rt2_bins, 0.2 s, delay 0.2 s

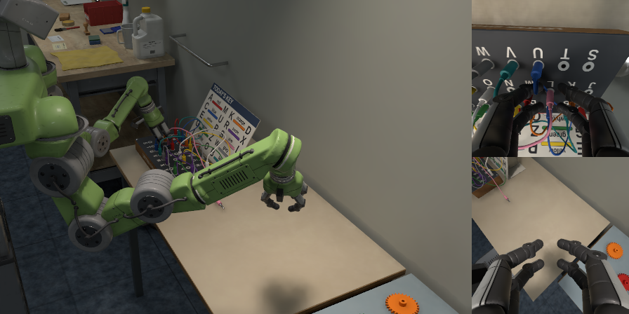R 585 -337 304, 34 40 -85, 76 -65 0, 21, tips 19 -18 147, 18 19 147, -18 18 147, -18 -19 147. L 558 527 85, 36 0 -93, -2 100 0, 21, tips 18 18 147, 18 -19 146, -18 -18 146, -18 18 146. Base. Camera -28 -1268 1051, 39 78 -49, 89 -45 1

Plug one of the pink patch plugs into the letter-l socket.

0 128 128 128 128 128 128 213 128 128 128 128 128 128 128 128 128 128 128 128 128 127 126 127 136 128 208 128 128 128 128 128 128 128 128 129 128 128 128 128 128 128
